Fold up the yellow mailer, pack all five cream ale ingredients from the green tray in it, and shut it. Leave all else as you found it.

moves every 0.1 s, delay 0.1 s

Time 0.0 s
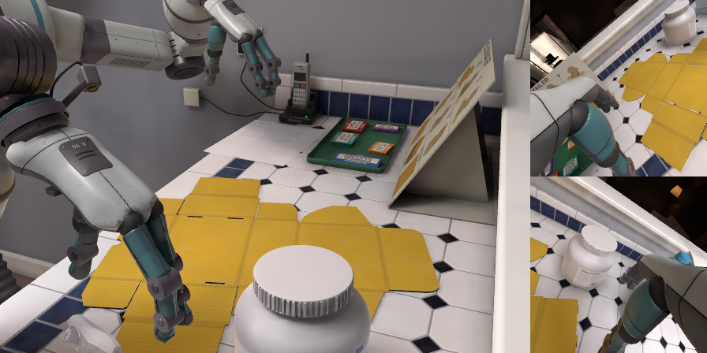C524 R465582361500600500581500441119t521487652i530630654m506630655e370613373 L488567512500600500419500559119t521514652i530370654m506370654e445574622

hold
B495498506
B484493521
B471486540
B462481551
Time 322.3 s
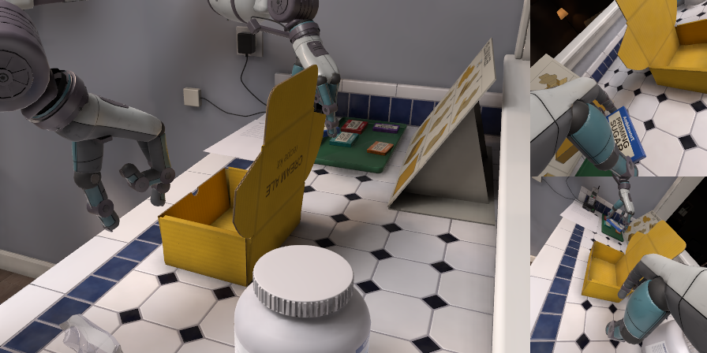C524 R459578400506600506571492570031t521522654i522593654m509554593e336546340 L521587505501600501459500591069t521504653i521384655m509444579e438520615

L456494447499523501500e513499481
L459498443499524501500e518500473
L463501440500524501500e521503467
L467499437500523501500e524503459
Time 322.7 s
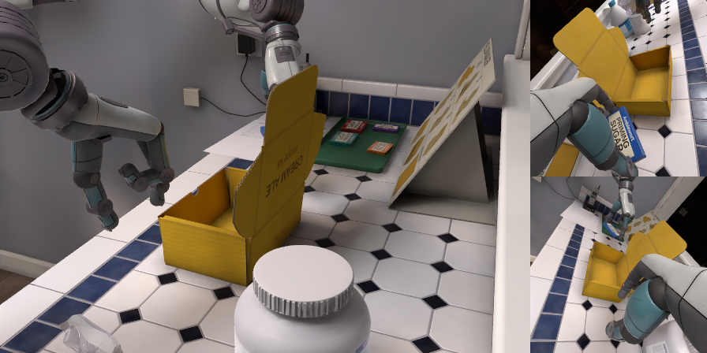C524 R459578401506600506571492570031t521522654i522593654m509554593e336546340 L506585485501600500488500599069t521504653i521384655m509444579e445520605

L470499437500523502500e524504454
L472501438500523501500e524505449
L474505438500522501500e522507446
L479518447500517501500e517512452
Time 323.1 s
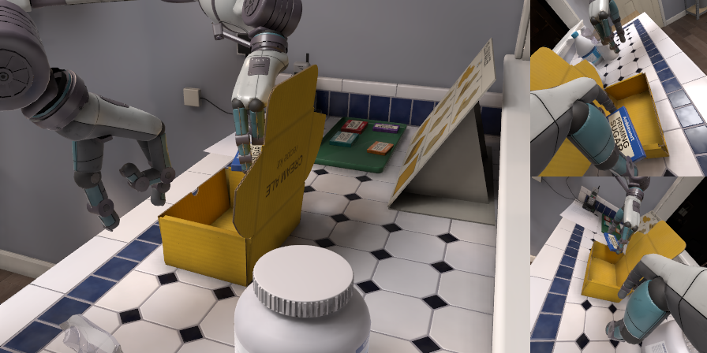C524 R459578401506600506571492570031t521522654i522593654m509554593e336546340 L493586459500600501521499598069t521504653i521384655m509444579e454522584

L490533462499510500500e511517464
L497547478e506522476
L500552486e504525482
L501545491e502522487
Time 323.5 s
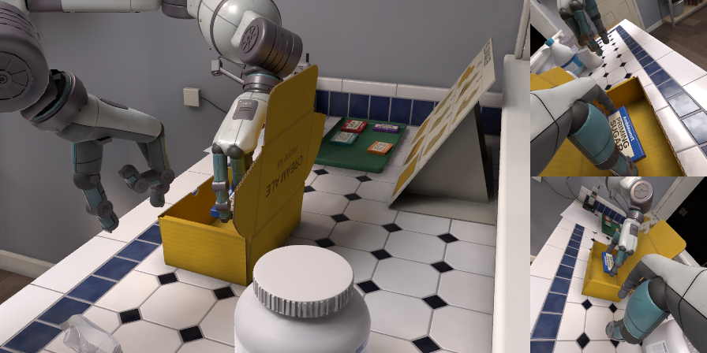C524 R459578400506600506571492570031t521522654i522593654m509554593e336546340 L490603446500600500530500595069t521504654i521384655m509444579e458530571

L501533496e501517493
L500517499e500509499
L499507501e500504500
L500502502500500500500e499501501
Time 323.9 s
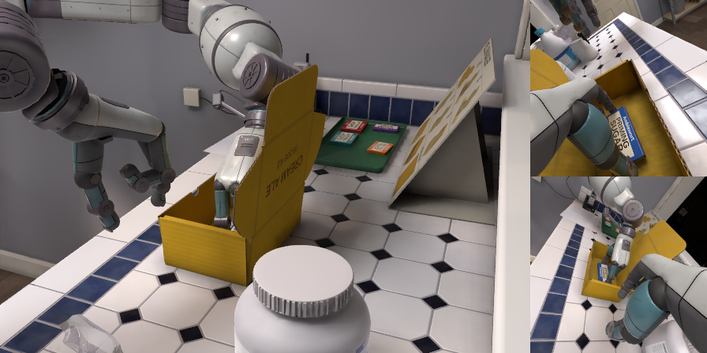C524 R459578400506600506571492570031t521522654i522593654m509554593e336546340 L490613445500600500530500595069t521504654i521384655m509444579e458535569

hold
hold
hold
L500500499t500488501i501511501
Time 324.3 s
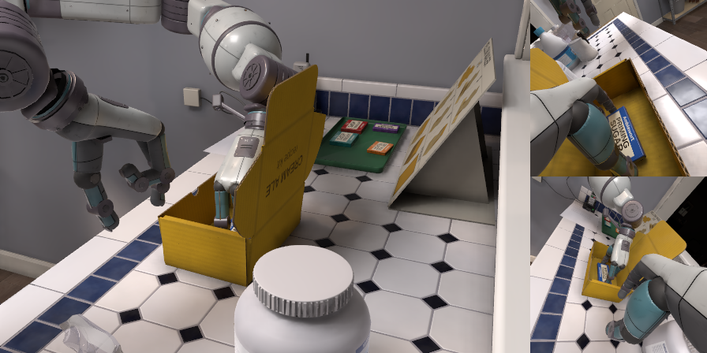C524 R459578401506600506571492570031t521522654i522593654m509554593e336546340 L490613445500600500530500595069t521504654i521384655m509444579e458535569

L500501500t500496501i500504501
L500502500t500501500i500499500
L500500501
L500488500
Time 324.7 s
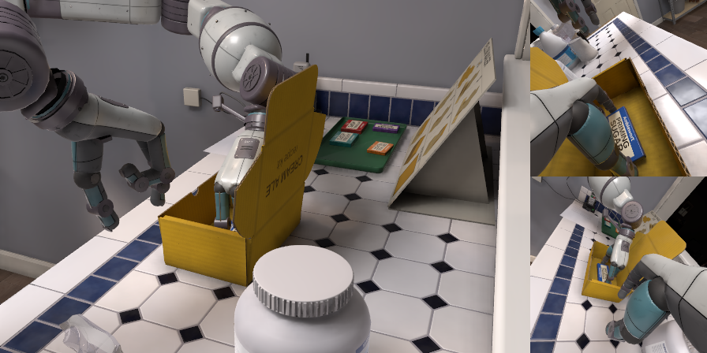C524 R459578400506600506571492570031t521522654i522593654m509554593e336546340 L490613446500600500530500595072t521506653i521382655m509444579e458535569

L500473500t500501500i500499500
L498458502t500502500i500498500e500478507
L496451506t500505499i500496500m500501503e499474511
L498449514500498500500i500494499m500502508e496475519
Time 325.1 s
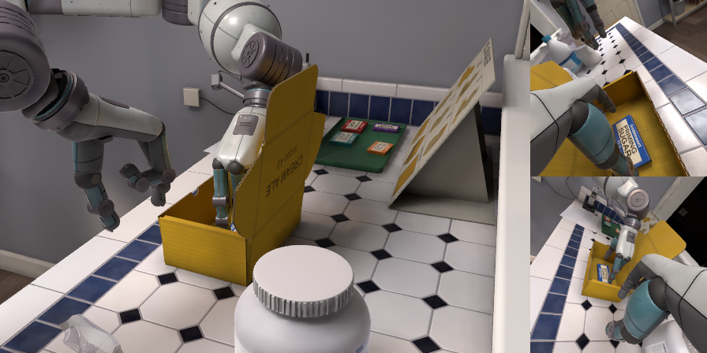C524 R459578400506600506571492570031t521522654i522593654m509554593e336546340 L490598446500600500530500595076t521508653i521379655m509445579e458528572

L503456525500495500500t500502500i500495499m500502509e493479526
L512473542500491501500m500501509e488486538
L520490557500487501500i500498500m500499506e483494548
L523500565500483501500m500499504e478499554
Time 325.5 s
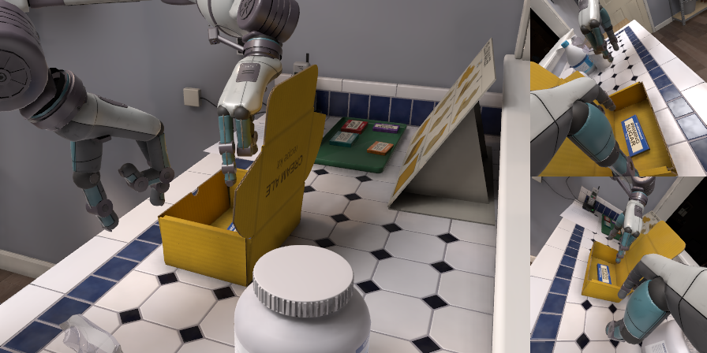C524 R459578400506600506571491570031t521522654i522593654m509554593e336546340 L494586463500600500518500598080t521511653i521374654m509446591e453521588

L524500564500480500500e476499552
L524502559500475500500e475495547
L524506552501470500500e476495541
L524506544500467500500e478494534
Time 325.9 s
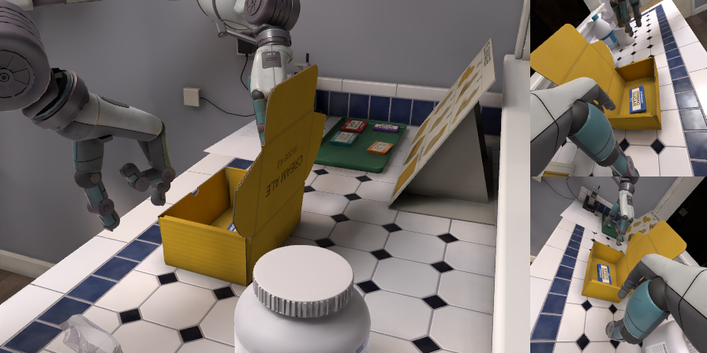C524 R459578401506600506571491570031t521522654i522593654m509554593e336546340 L506587490500600500475500597080t521510653i521374654m509446592e443520608

L523508538500467500500m500500501
L523507536500467500500
L522509535501466500500
L521509535501466499500
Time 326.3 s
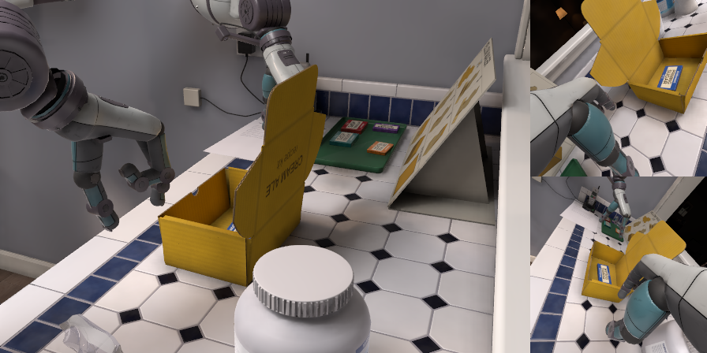C524 R459578401506600506571492570031t521522654i522593654m509554593e336546340 L515590504499600499437500578080t521510653i521374654m509446593e436519618

L521508535501466499500e491499511
L522507536501466499500e494498507
L522507535501466499500
L522509535501466499500
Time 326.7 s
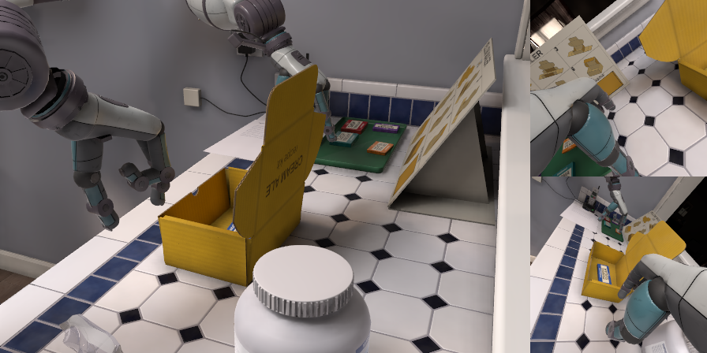C524 R459578401506600506571492570031t521522654i522593654m509554593e336546340 L525594521499600499405499532080t521510653i521374654m509446593e433519622

L523510535501466499500
L523509535502466499500e506500493
L522509536502466500500e509499489
L521508535502466500500e509500489
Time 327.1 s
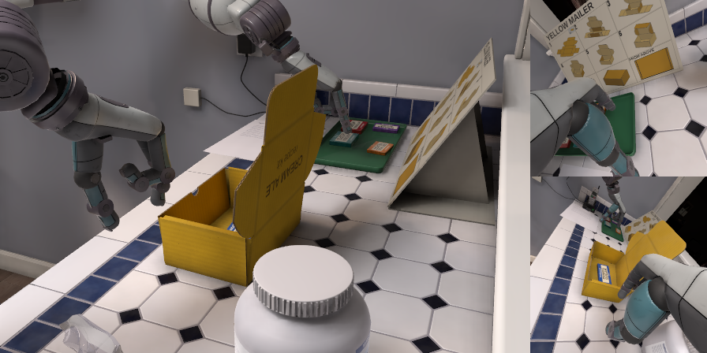C524 R459578401506600506571492570031t521522654i522593654m509554593e336546340 L533597534499600499401499489080t521510653i521374654m509446593e434520620

L522508535502466499500e512501485
L522509535502466500500e514502482
L522508534501466500500e515503480
L522509534502466500500e516503477
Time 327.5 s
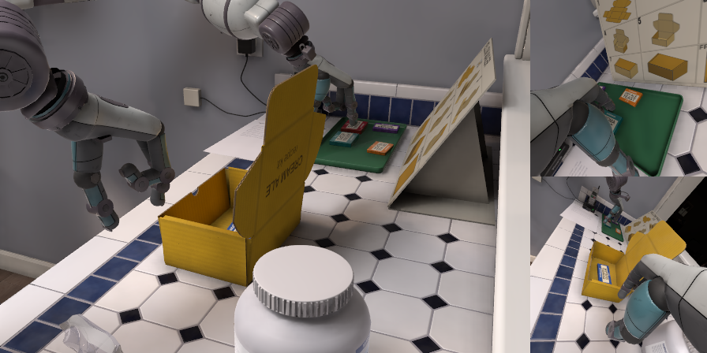C524 R459578400506600506571492570031t521522654i522593654m509554593e336546340 L544601551500600498422499437080t521510653i521374654m509446593e439521614

L522509534502466500500e518503473
L522507534502466500500
L520508532502469501500
L512506520502480501500
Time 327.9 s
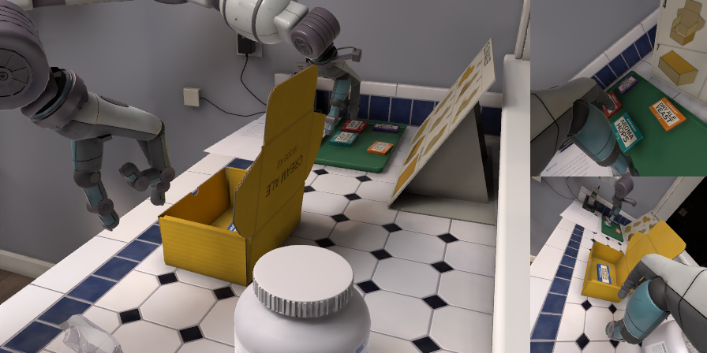C524 R459578400506600506571492570031t521522654i522593654m509554593e336546340 L552604564500600499455499411080t521510653i521374654m509446593e446523603

hold
L500499499501499499500
hold
hold
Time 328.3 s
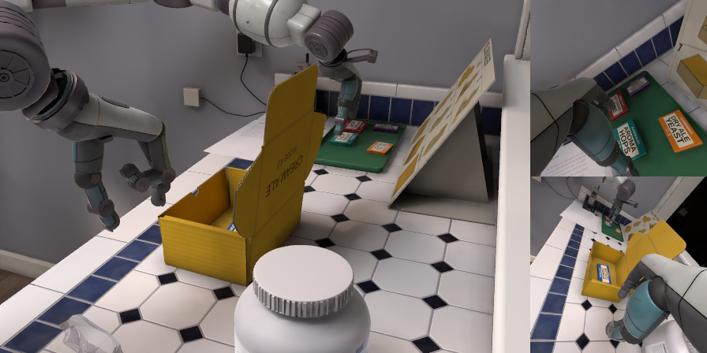C524 R459578401506600506571492570031t521522654i522593654m509554593e336546340 L553604566500600500461500408080t521510653i521374654m509446593e447524602

L500505499t500498500i500502500
L500509499t500494501i500505501
L499510500501500500500t500492500i500508500
L498509500t500490500i500509500
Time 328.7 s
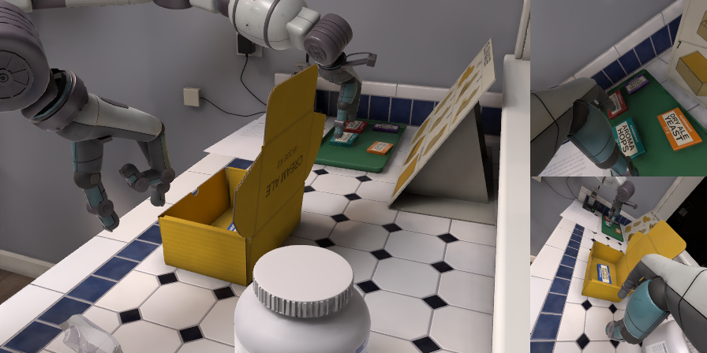C524 R459578400506600506571492570031t521522654i522593654m509554593e336546340 L553607566500600501461501408069t522503654i521382655m509446593e447525601

L498509500501500500500t500490500i500510500
L498509499t500494501i500507501m500500499
L499509499t500501500i500501500m499500500
L500509500t500499500i500501500e501500498
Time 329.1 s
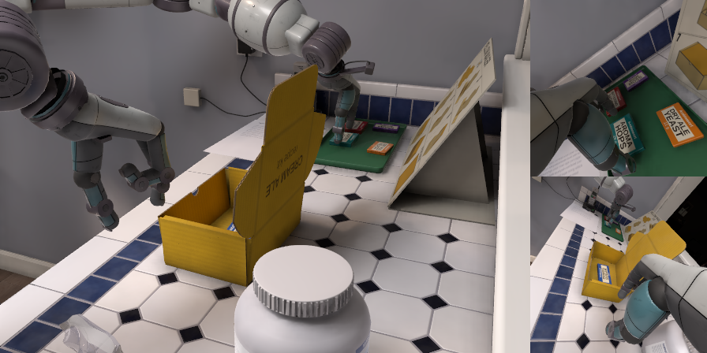C524 R459578400506600506571492570031t521522654i522593654m509554593e336546340 L552611566500600501461501408058t522496654i521389655m509446593e447526601

L500509500t500493500i501508500m500500499
L500508500t500482500i501519500m501501496
Lt500502500i500498500m501500500
Lt500503499m500500502
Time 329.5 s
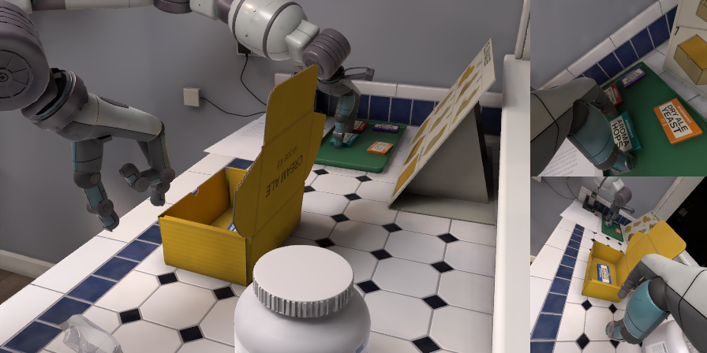C524 R459578400506600506571492570031t521522654i522593654m509554593e336546340 L552613565500600501461501408052t521492654i522394655m509446591e448527600

Lt500504499i499491499
Lt500503499i500497499
Lt500499500i500501500
Lt500495500i500505500
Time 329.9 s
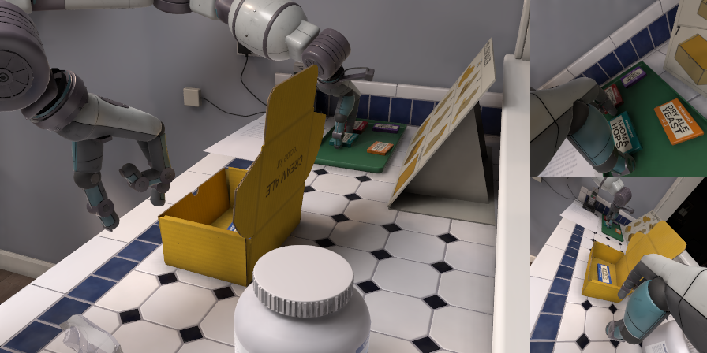C524 R459578401506600506571492570031t521522654i522593654m509554593e336546340 L552613566500600501461501408056t521494653i521390654m509446593e447527600

Lt500494500i500506500
Lt500494500i500505500
Lt500494500i500506500
Lt500499500i500502500
Lt500493500i500506500m500500498
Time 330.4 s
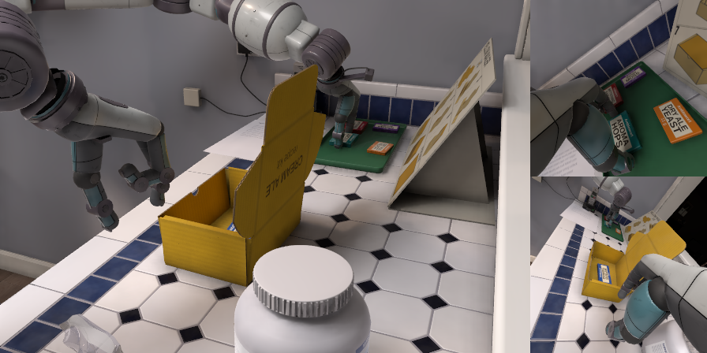C524 R459578400506600506571492570031t521522654i522593654m509554593e336546340 L552613565500600501461501408050t521491653i521396654m509446593e448527600

Lt500488500i501511500m500501496
Lt501483500i502514500
Lm500500496
Lt501483499i501514499m500500496
Li501515499m500500496
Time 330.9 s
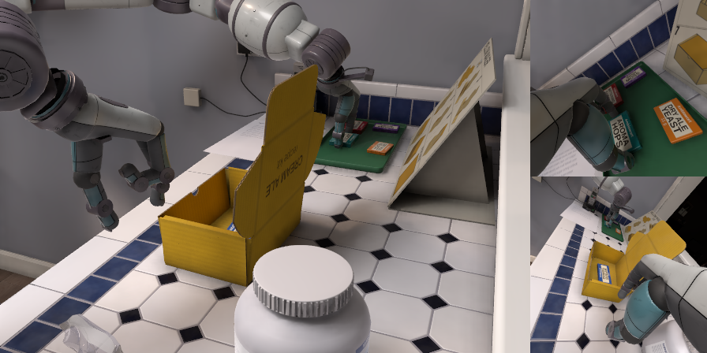C524 R459578400506600506571492570031t521522654i522593654m509554593e336546340 L552613565500600501461501408047t521489653i522397655m509446587e448527600

Lm500500496
hold
L500501501m500500496
L500497501
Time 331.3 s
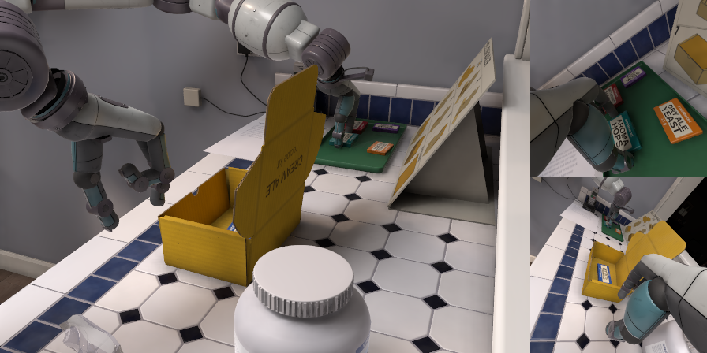C524 R459578400506600506571492570031t521522654i522593654m509554593e336546340 L552613565500600501461501408047t521489653i521397655m509446582e447527600

L500491501m500499497
L500480501
L500474501
L500481500m500499498
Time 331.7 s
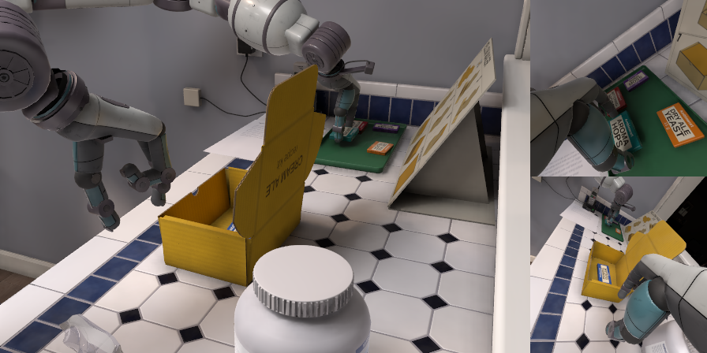C524 R459578401506600506571492570031t521522654i522593654m509554593e336546340 L552605566501600501461501408048t521489653i521397655m509445580e447525602

hold
hold
hold
hold
